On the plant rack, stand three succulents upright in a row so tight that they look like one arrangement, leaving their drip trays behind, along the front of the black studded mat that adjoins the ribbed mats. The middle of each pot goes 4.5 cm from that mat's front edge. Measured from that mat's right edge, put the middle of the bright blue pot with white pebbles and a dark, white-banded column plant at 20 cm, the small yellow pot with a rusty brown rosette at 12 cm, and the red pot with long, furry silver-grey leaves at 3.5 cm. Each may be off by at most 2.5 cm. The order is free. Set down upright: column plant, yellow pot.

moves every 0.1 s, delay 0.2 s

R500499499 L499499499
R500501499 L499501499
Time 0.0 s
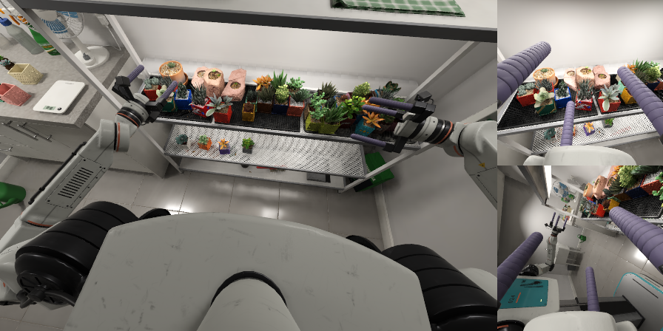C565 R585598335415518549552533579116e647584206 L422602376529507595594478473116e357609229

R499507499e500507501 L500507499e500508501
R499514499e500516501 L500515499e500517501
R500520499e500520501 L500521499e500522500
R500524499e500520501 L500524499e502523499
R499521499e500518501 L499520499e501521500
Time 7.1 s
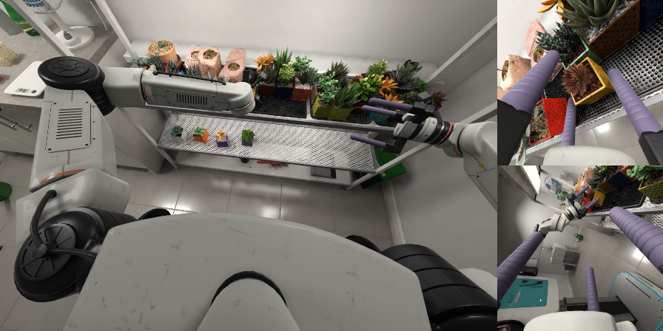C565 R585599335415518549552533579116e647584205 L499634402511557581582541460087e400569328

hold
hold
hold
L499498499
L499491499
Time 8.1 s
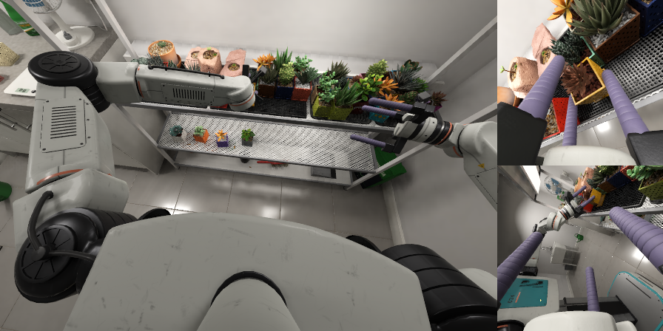C565 R585599335415518549552533579116e647584205 L499626401511557581582541460069e399564328

hold
hold
hold
hold
hold
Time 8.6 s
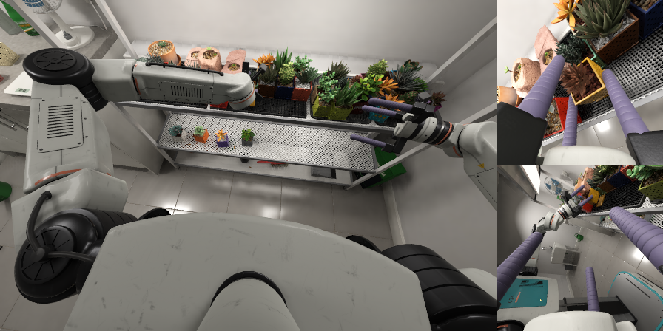C565 R585599335415518549552533579116e647584205 L499625401511557581582541460069e399564328

hold
hold
hold
hold
hold
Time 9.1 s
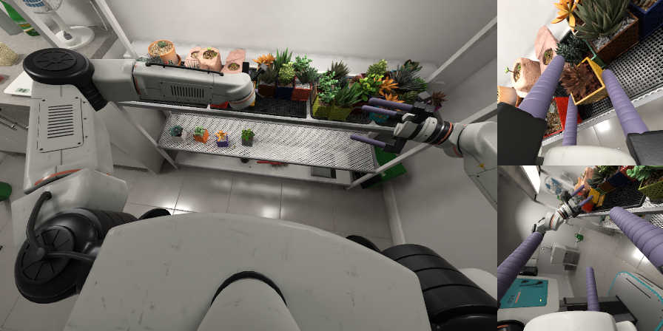C565 R585599335415518549552533579116e647584205 L499625401511557581582541460069e399564328

hold
hold
hold
hold
hold
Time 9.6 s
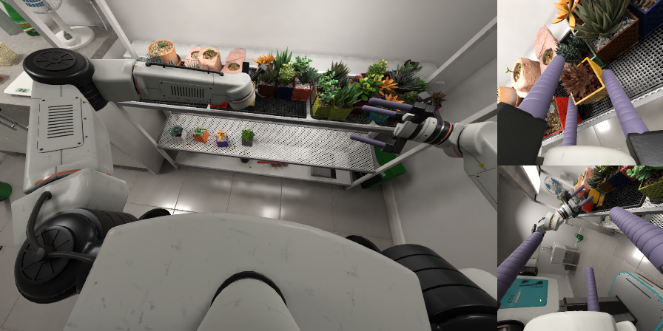C565 R585599335415518549552533579116e647584205 L499625401511557581582541460069e399564328

hold
hold
hold
hold
hold
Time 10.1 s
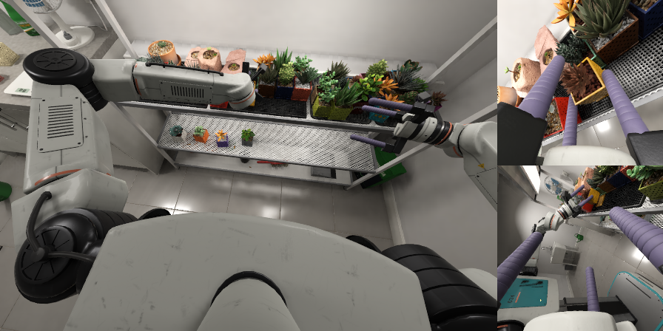C565 R585599335415518549552533579116e647584205 L499625401511557581582541460069e399564328

hold
hold
hold
hold
hold
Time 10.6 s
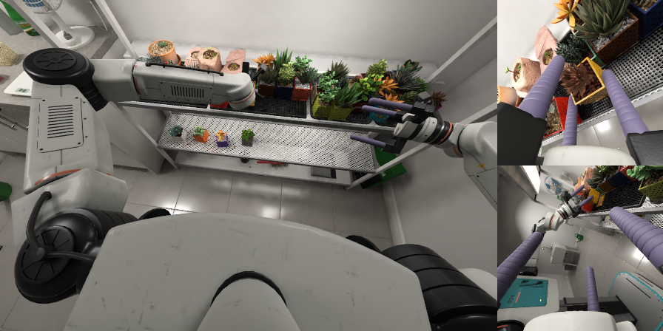C565 R585599335415518549552533579116e647584205 L499625401511557581582541460069e399564328

hold
hold
hold
hold
hold
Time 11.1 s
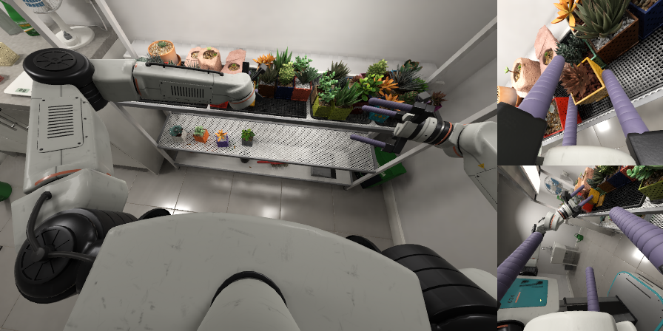C565 R585599335415518549552533579116e647584205 L499625401511557581582541460069e399564328

hold
L507499495
L517499490e515503507
L528499484
L536499479
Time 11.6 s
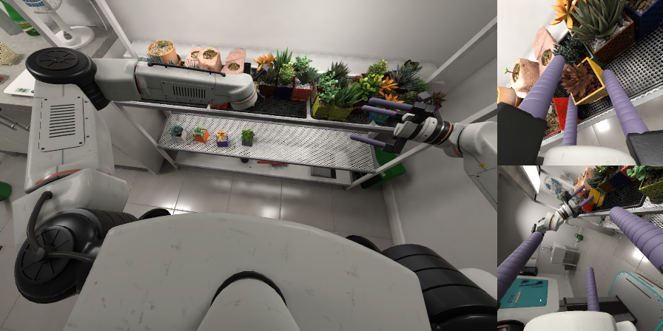C565 R585599335415518549552533579116e647584205 L503625399511557581582541460069e402564329

L541500480
L542501484
L542502489
L539504494
L529510499500501499500
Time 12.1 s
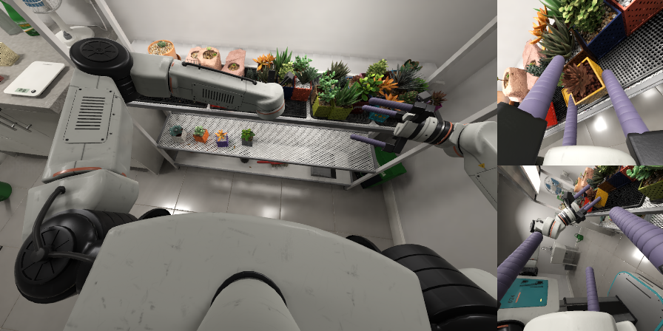C565 R585599335415518549552533579116e647584205 L525626390511557581582541460069e424563336

L518514501
L507513501
L500510499
hold
L499500499500500500514
